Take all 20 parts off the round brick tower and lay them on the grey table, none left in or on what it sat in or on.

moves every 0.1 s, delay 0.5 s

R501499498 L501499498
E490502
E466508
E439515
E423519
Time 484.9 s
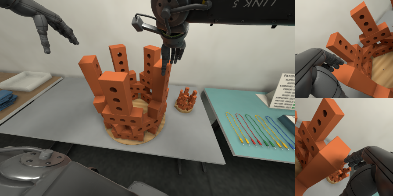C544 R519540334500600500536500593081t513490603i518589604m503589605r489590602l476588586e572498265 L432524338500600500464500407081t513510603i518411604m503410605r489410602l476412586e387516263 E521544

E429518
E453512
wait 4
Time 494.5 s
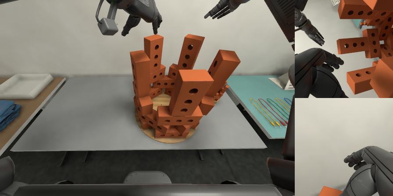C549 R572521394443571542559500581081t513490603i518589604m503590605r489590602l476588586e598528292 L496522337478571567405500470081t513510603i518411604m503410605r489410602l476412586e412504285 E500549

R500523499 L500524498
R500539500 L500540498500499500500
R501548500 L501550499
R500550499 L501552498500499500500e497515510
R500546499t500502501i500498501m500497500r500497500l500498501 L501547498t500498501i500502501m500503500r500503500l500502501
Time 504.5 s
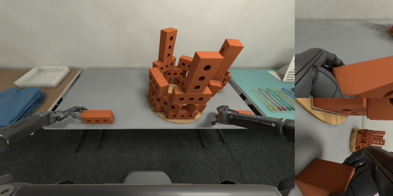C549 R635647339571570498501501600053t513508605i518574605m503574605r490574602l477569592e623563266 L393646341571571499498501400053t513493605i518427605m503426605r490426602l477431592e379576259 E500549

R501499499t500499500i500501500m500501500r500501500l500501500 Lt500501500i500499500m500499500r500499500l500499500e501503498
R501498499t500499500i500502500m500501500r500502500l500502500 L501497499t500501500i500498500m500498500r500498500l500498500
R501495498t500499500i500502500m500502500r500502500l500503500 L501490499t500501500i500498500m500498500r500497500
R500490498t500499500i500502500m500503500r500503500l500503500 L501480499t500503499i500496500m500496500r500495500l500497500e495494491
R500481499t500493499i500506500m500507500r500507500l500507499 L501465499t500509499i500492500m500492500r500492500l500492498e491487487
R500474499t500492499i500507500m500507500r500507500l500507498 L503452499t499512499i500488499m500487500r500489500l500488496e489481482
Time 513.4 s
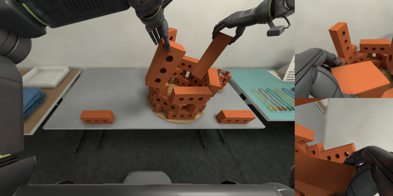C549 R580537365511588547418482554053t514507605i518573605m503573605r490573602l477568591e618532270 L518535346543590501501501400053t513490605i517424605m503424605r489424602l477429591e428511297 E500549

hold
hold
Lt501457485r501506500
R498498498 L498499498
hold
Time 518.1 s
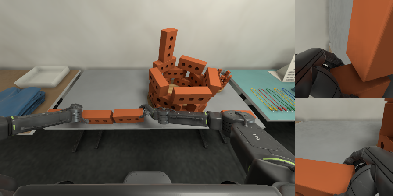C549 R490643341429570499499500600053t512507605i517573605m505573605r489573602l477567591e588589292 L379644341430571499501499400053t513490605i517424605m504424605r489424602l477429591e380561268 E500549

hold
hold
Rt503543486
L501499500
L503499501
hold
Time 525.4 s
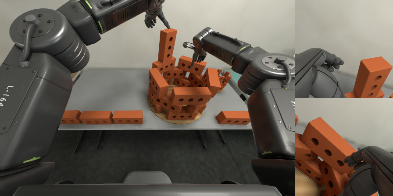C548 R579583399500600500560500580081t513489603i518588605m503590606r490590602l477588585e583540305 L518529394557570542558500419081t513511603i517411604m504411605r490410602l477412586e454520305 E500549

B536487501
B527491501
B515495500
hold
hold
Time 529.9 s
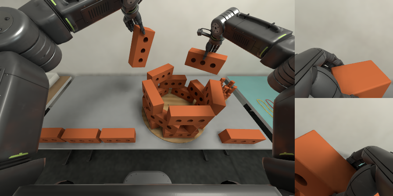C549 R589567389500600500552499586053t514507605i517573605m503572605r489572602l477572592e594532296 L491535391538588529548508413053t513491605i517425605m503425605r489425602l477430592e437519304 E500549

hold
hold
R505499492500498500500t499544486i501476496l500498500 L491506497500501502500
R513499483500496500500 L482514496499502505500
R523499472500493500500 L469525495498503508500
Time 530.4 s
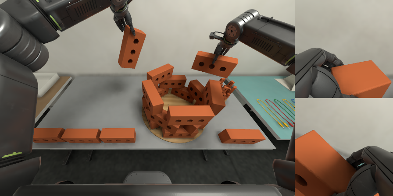C549 R596567381500600500546500589053t514507605i517573605m503572605r489572602l477572592e606533287 L482535390531592525545509411053t513491604i517425605m503425605r489425602l477430592e431518302 E500549

R531498464500490501500l499497501 L461532493496503511500
R538498457500488501500 L455539492496504513500
R541498454500487501500 L451542492495504514500e470514492
R543499452499487500500 L449544492495505514500
R543499451499487500500 L449544492495505514500
R544499451499487500500 L449544492495505514500
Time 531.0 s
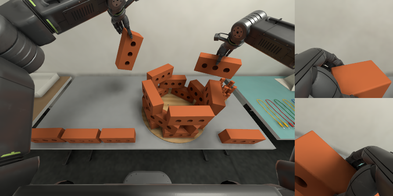C549 R600567377500600500543500590053t512506605i518572605m503572605r489572602l477572591e611534282 L478539389527593524543511410053t513491604i517425605m503425605r489425602l477430592e426520301 E500549

R544499451499487500500 L449544493495504514500
R544499451499487500500 L449544492495504515500e478515491
R544499451499487500500 L449545492495504515500e480515491
R543500451499487500500 L449545492495505515500e481515490
R541504453499487501500 L449545492495505514500e482516490
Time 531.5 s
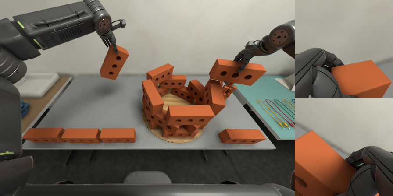C549 R617567358500600500526500597053t512506605i518572605m503572605r489572602l477572592e624540263 L457557387509598517535513407053t513491604i517425605m503425605r489425602l477430592e412526298 E500549

R532517463499490501500t502544487l500498500 L449545493495504514500
R522533475500493500500 L449544493496504514500
R511549487500496500500 L449545492496504515500
R504558494 L449545492496505515500
R500562497 L449545492495505515500e491515494
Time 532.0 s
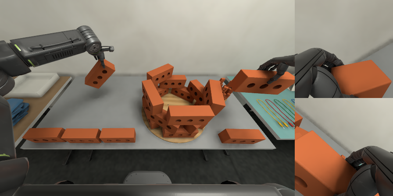C549 R635567338500600499507501600053t512506605i518572605m503572605r489572602l477572592e629547245 L435576384489599510526513404053t513491604i517425605m503425605r489425602l477430592e402533294 E500549

R499563498r501493500l499497501 L449546492495504514500
R499564499 L450545492496504514500
R499564499 L449545491496504514500
R499564499 L449545492496505515500
R498563499 L450545492496505515500
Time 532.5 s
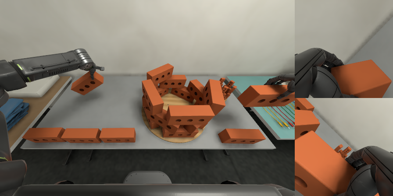C549 R645582328499600499496501600054t512506605i518572605m504572605r489572602l477572592e630552235 L413595382469595506517512402053t513491604i517425605m503425605r489425602l477430592e395540290 E500549

R499563499 L451546492496505515500
R499562499t503544487i499477497l501498500 L453547492496504514500
R500558499 L461549493496504513500
R499552499 L471549495496504512500e513538507
R500544499 L483545497497503510500e516537507
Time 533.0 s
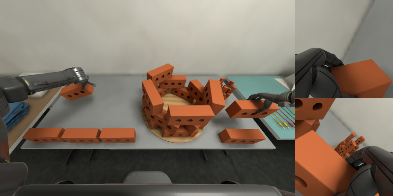C549 R645609328499600499496501600054t512506605i518572605m504572605r490572602l477572592e630553234 L391615379450587502508507401053t513491604i517425605m503425605r489425602l477430592e393548288 E500549

R500536499500500499500 L492539498499502507500
R500528499 L497531498
R499520499 L500523498
R499512499 L501513499
L500506499500500500500
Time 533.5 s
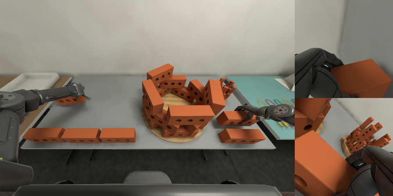C549 R645635328499600499496501600054t513506605i518572605m504572605r490572602l477572592e630555243 L372635376434575501501502400053t513491604i517425605m503425605r489425602l477430592e395560290 E500549

L500501499
hold
hold
hold
hold
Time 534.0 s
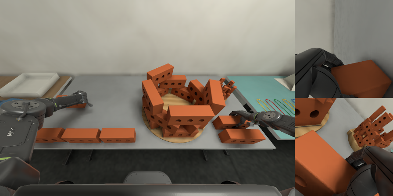C549 R645647328499600499496501600054t513506605i518572605m504572605r490572602l477571592e628558249 L370648376429571501499501400053t512491604i517425605m503425605r489425602l477430592e400571292 E500549

hold
L502500501
hold
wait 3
R499500499t500528495i499486499m500491499r500496500 L500499499t501472494i500515499m501509499r500504500
R499499499t500505500i500498500m500498500r500499500l500499500 L500498499t500495500i500503500m500502500r500501500
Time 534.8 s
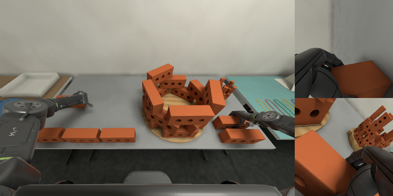C549 R645647328500600499496501600054t513506605i518572605m504572605r490572602l477571592e629558250 L370648376429571501499500400053t512491604i517425605m503425605r489425602l477430592e401571292 E500549

R499498499t500499500i500501500m500501500r500501500l500501500 L500497499t500501500i500499500m500499500r500499500l500499500
R500496499t500499500i500502500m500502500r500502500 L500496499t500501500i500498500m500498500r500498500l500498500
R500490499t500499500i500502500m500502500r500503500 L500491499t500501500i500498500m500498500r500497500l500497500
R499481499t500497500i500504500m500504500r500505500l500504500 L500485499t500502499i500496500m500496500r500496500
R498466499t500491499i500508500m500508500r500508500l500508498 L499472499t501509499i500492500m500492500r500492500l500495499
R496452499t500489499i500510500m500513500r500510500l500511496 L500462498t501514500i500491500m500488500r500489500l500491497
R494440499t500488499i500509500m500513500r500510500l499512494 L505456497499504498500t501514499i501493499l500489495
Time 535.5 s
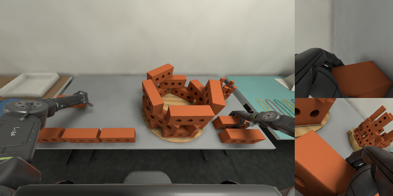C549 R645647328500600499496501600057t514504605i518573605m503572605r490572602l477571592e629558249 L371648376429571501499500400057t511494604i517425605m503424605r489424602l477430592e401571292 E500549

R491434499500501500500t499493499i500507499r500507500l500507496 L512455496497508495500t501509499i501495499r500494500l500491496
R487431499r500506500l499505497 L525459495495513493500r500498500l500493496e482468487
R481432499 L539464494493515491500
R473435500500501500500 L549470493492516490500
R466439500 L555473492492517490500
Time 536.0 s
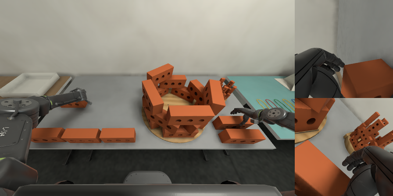C549 R644638328500600499496501600073t513496604i518582606m503581606r490581602l477580590e630556244 L371640376429571501499501400074t512502604i517416605m503416605r489415602l477423591e397566290 E500549

R458444500t500501500 L556475492493517490500
R451449500 L557476492493517490500
R444456500500500501500 L557476492493517490500e501483500
R439462501 L557476492492517490500
R436469501500500501500 L557477492492517490500
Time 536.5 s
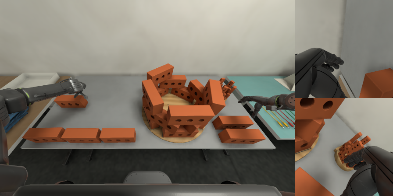C549 R637607328500600499497501600081t512489603i518589604m503590605r490590602l477585587e630553232 L385623375438578508480494402081t513511603i518411604m503410605r489410602l477414587e388552284 E500549

R433474501 L557477492492517490500
R431480500 L557477492493517489500
R430484500500500501500 L557476492493517489500
R430489500 L557476492493517489500e512489512
R430493500500501500500e493487543 L557476493493517490500e510491509
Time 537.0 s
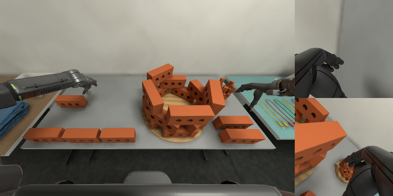C549 R618589329500600499498501600081t513490603i518589604m503590605r490590602l477585587e630552232 L407614372450586513457489410081t513511603i518411604m503410605r489410602l477414587e388546283 E500549

R429496500e490484547 L557476493493517490500e517491517
R429498499e485481552 L557477493492517490500
R429501499500500501500e480483555 L557477493492517490500
R429503499e474476556 L557477493492517490500
R429505500e466468557 L558477493493517489500
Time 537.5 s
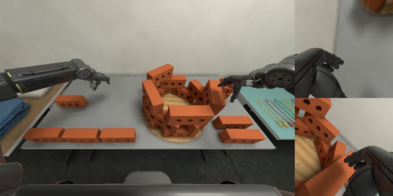C549 R590581330500600500499500600081t512490603i518589604m503590605r490590602l477585587e630549243 L431604369467593514435488425081t513511603i518411604m503410605r489410602l477414587e391542285 E500549

R430506500e458459555 L557477493493517489500
R433506499500501500500e451454551 L554478493494516490500
R437506499e446453544 L549480493494515491500
R448505499e450459533 L540484494495512493500
R460504499e458469523 L530487495496509494500
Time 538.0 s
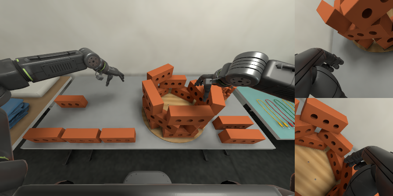C549 R560580330500600499500501600081t512490603i518589604m503590605r490590602l477586587e623542265 L456595366482598509417490445081t513511603i518411604m503410605r489410602l477414587e398539292 E500549

R476502498e473482513 L518492497
Re488492506
L503498498
hold
hold
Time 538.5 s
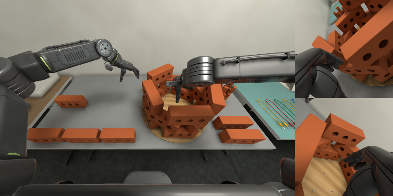C549 R532583331500600499501501600081t512490603i518589604m503590605r490590602l477586587e604523285 L478586363497600502406498466081t513511603i518411604m503410605r489410602l477414587e409539300 E500549

L500500499
hold
hold
R501500500 L500500498
R502500500
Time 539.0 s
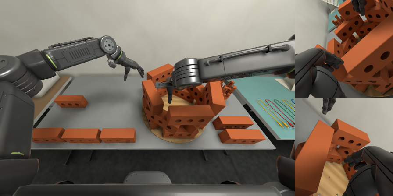C549 R526584331500600499501501600081t512490603i518589604m503590605r490590602l476587586e597519289 L483584362500600500405500470081t513511603i518411604m503410605r489410602l477414587e411540301 E500549

hold
hold
hold
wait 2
B498497500
B491487500
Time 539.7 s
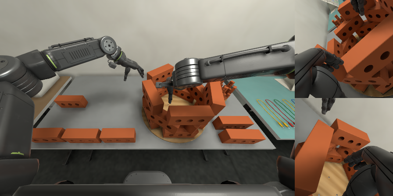C549 R527584331500600499501501600081t512490603i518589604m503590605r490590602l476587586e598519288 L483584362500600500405500469081t513511603i518411604m503410605r489410602l477414587e411540301 E500549

B482473500
B474462500
B470456499
B470457499
B474463500
B482475500
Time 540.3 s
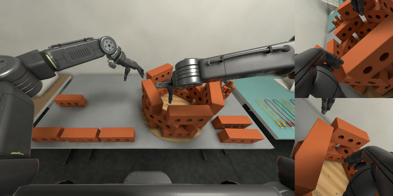C549 R527584330501600499501501600081t512490603i518589604m503590605r490590602l476587586e599519288 L484585362501600500405501469081t513511603i518411604m503410605r489410602l477414587e412539301 E500549

B492489500
hold
hold
hold
hold
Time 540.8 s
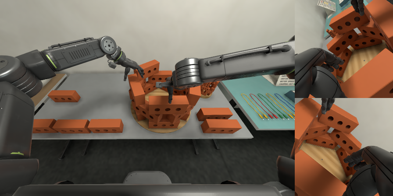C548 R526584331499600500501500600081t512490603i518589604m503590605r490590602l476587586e594519291 L482584363500600501405500469081t513511603i518411604m503410605r489410602l477414587e408540304 E500549

hold
hold
hold
hold
hold
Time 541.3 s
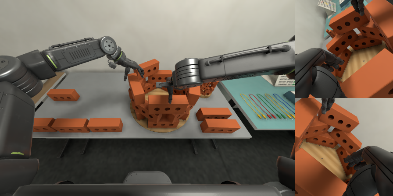C549 R527584331500600499501501600081t512490603i518589604m503590605r490590602l476587586e599519288 L483585362500600500405500469081t513511603i518411604m503410605r489410602l477414587e412540301 E500549

hold
hold
hold
hold
hold
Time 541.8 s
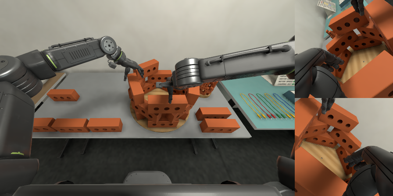C549 R527584331500600499501501600081t512490603i518589604m503590605r490590602l476587586e598519288 L483584362500600500405500469081t513511603i518411604m503410605r489410602l477414587e411540301 E500549

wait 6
R500501499 L500501499
R499510499 L499509500
R498520499501499500500 L497519501
R498529499 L497528501
R499532499t500508502i500497501m500497500r500497500l500497501 L498531500t500492502i500503501m500503500r500503500l500503502
R500529499t500514502i500492501m500491500r500492500l500493503 L499527499t500487501i500508501m500508500r500508500l500508504
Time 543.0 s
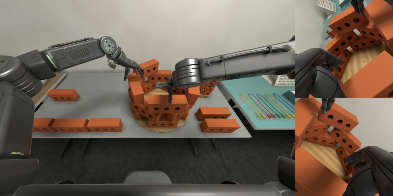C549 R527584331500600499501501600081t512490603i518589604m503590605r490590602l476587586e598519288 L483584362500600500405500469081t513511603i518411604m503410605r489410602l477414587e411540301 E500549

R500522499t500516501i500488501m500488500r500489500l500490505e495511508 L500521498t500484501i500511501m500512500r500512500l500511505
R500513499t500512500i500488500m500488500r500489500l500488503 L500512498t500488500i500513500m500512500r500512500l500510503
R500507499t500510500i500490500m500488500r500489500l500487501 L500507498t500489500i500511500m500512500r500512500l500511502
R500503498i500489500m500488500r500489500l500497501 L500503499t500488500i500512500m500512500r500512500l500499500
R500503498t500501500i500502500m500488500r500489500l500504500 L500502499t500499500i500499500m500512500r500512500l500496499
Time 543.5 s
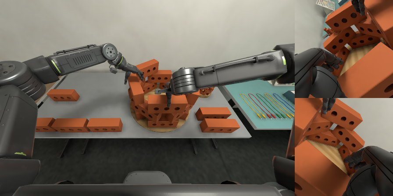C549 R526592331500600500500500600081t512491603i518588604m503590605r490589603l477586587e597524291 L482592363500600500405500469081t513510603i518411604m503411605r489410602l477415587e411544302 E500549

R500502499t500512500i500498500m500500499r500500499l500499500 Lt501482499i500507500m501502500r500501500l500501500
R500500499t501530495i500490499m500498499r500498499l500499500 L499500499t502465493i500515499m501505499r501502500l500502501
R500494499t503546487i499479497m500493498r500496499l500499500 L499497499t503451485i499523497m501507498r501504499l500502501
R499487499t503547485i499478497m501489498 L499493498t503454486m500510498r501505499
R500477499i499475496m501487498 L500486498500499500500i499525496m500512498e501492500
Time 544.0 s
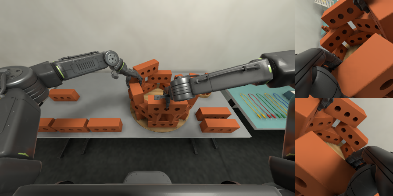C549 R526599331500600500500500600056t513504605i518573606m503572606r490572603l477572592e596526294 L482598363500600501405500470056t513496605i518427605m503427605r489428602l477426592e411547302 E500549

R500467498t500544485r501494500l501500500 L498480498500497500500t502456486m501513498e499487498
R500456498 L493475497500494500500i500526496
R501447499e501469481 L486474496500492500500
R503442500e501463476 L475477495500490500500
R509443502e505469474 L465482493500488500500
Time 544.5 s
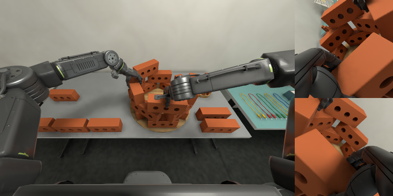C549 R526597331500600500500500600054t515507605i517574605m503573605r489572602l477573592e596526293 L482598363500600500405500470054t514493604i517426605m503426605r489427602l477426592e411547302 E500549

R524456508t499544485l500499500e517488474 L459488493500487500500t500456486
R540472515e528505475 L458494492500487500500
R550487519 L462498493499489500500
R550496518 L467499494499490500500
R542499515 L474499495500493500500
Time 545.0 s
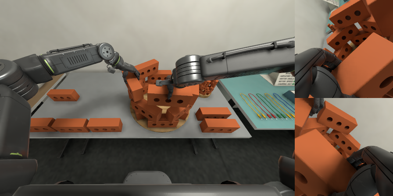C549 R527579331500600500500500600053t515508605i517574605m503573605r490572602l477574592e597516286 L478589362500600500408500462054t514493605i517427605m503427605r489427602l477426592e407541299 E500549

R531500510 L480499496500495500500
R518499506500501499500t498544485i501475497 L488499497500497500500
L494499498
hold
hold
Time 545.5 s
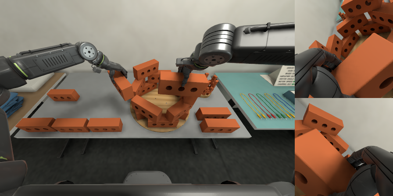C549 R542567337499600500500500600053t515508605i517574605m503573605r490572602l477573592e608516275 L462586360500600500416500446054t514493605i517427605m503426605r489427602l477426592e396539290 E500549

hold
hold
hold
hold
hold
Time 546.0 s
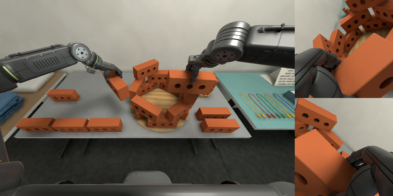C549 R550568340500600500500500600053t513507604i518574605m503573605r490572602l477574592e612519272 L456586359500600500419500442054t514493605i517427605m503426605r489427602l477426592e393540287 E500549

L500498498
hold
hold
L500499499t500456486m500513498l501502500
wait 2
R510499502 L494502498500498500500
R522499507 L486504496500496500500i500525496r501507500l499503501
R537499513500499500500e514512487 L476508494500493500500
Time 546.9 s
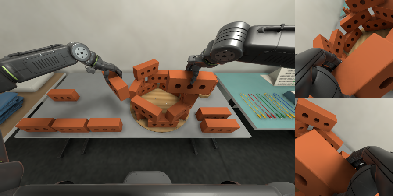C549 R550568340500600500501500600054t513507604i518573605m503573605r490573602l477574592e612519273 L456586359500600500419500442054t514493605i517427605m503426605r489427602l477426592e392539287 E500549

R549500518e516515485 L468511493500491500500
R558499522e516517485 L460514493499488500500
R563499524500499499500e514517487 L455516492499487500500
R565500525l499499500e511515489 L452517491499486500500
R565500525500499499500 L451517491499486501500
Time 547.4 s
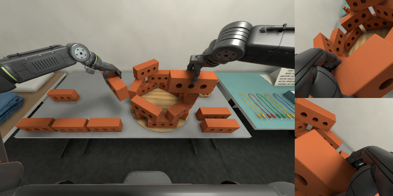C549 R553567341500600500500500600054t513507604i518573605m504573605r490573602l477574592e614521271 L455586359500600500420500441054t512493605i517427605m503426605r489427602l478426592e392540286 E500549

R565499525500499499500 L450517491499486501500
R565499525500499499500 L450517491500486501500
R565499525500499499500 L450517491500486500500e488507476
R565499525 L451518491499486500500e490505478
R564502524500499499500 L451517491499486500500
